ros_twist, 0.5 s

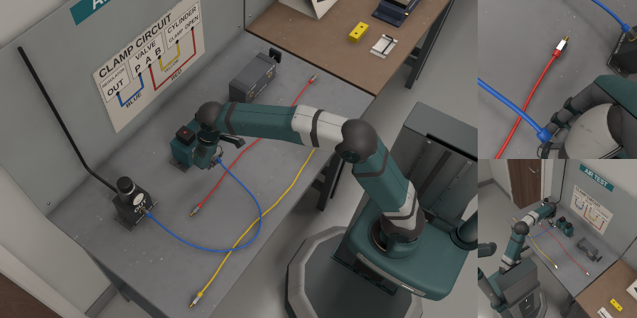R 179 -536 89, -56 -1 -83, 81 -24 -54, 10, tips 16 34 124, 20 59 126, 4 59 125. Base. Camera 732 -55 1238, -43 -31 -85, -58 82 -1

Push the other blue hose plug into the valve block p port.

twist: {linear: {x: 0.025, y: -0.056, z: -0.059}, angular: {x: 0.15, y: 0.08, z: 0.38}}
gripper: {position: 0.000}
thumb: {thumb_x: 0.000, thumb_y: 0.000, thumb_z: 0.000}
index: {index_x: 0.000, index_y: 0.000, index_z: 0.000}
middle: {middle_x: 0.000, middle_y: 0.000, middle_z: 0.000}
cmd_vel: {linear: {x: 0.000, y: 0.000}, angular: {z: 0.000}}
